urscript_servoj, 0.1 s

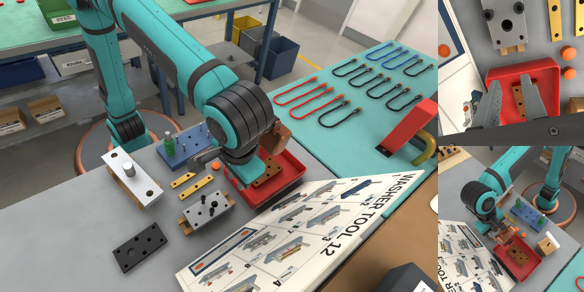R joints -10 4 95 9 80 -87, 691 142 112, -2 15 -99, -100 -9 0, 26. Camera 892 -63 575, -51 37 -77, 52 85 6
servoj([-0.1710, 0.0780, 1.6535, 0.1497, 1.3984, -1.5121])
rq_move(195)

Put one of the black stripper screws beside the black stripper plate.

servoj([-0.1235, 0.0827, 1.6387, 0.0462, 1.4123, -1.5421])
